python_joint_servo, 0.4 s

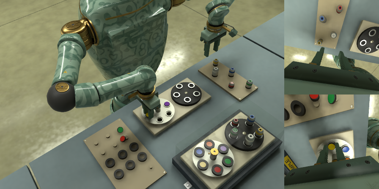R joints 101 39 -107 128 -125 92 -29, 368 -139 906, 0 0 -100, -100 0 0, 24. L joints 117 70 -107 144 127 -103 105, 316 261 985, -1 0 -100, 0 -100 0, 47. Torso joints 301. Camera 936 -494 1764, -58 34 -74, 58 81 -8
right.servo_j([1.765, 0.687, -1.860, 2.226, -2.183, 1.605, -0.498])
right.gripper.move(0.024)
left.servo_j([2.047, 1.224, -1.863, 2.506, 2.215, -1.804, 1.826])
left.gripper.move(0.047)
torso.move(0.301)

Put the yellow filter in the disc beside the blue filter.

right.servo_j([1.760, 0.686, -1.863, 2.228, -2.189, 1.602, -0.493])
right.gripper.move(0.020)
